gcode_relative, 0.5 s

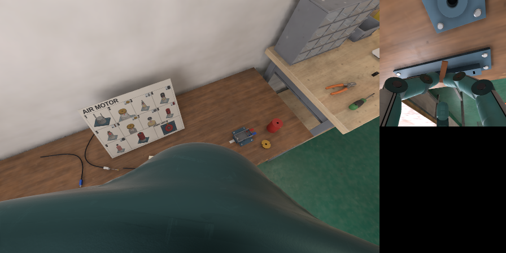R -64 458 58, -38 -2 -92, -27 -95 13, 30, tips 0 -14 152, 8 5 153, -39 23 153. Base. Camera 91 9 840, 44 6 -90, 14 -99 0

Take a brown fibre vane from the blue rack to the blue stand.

G91 G1 X24.4 Y13.4 Z-1.0 A-0.5 B10.6 C-9.7 S14.6
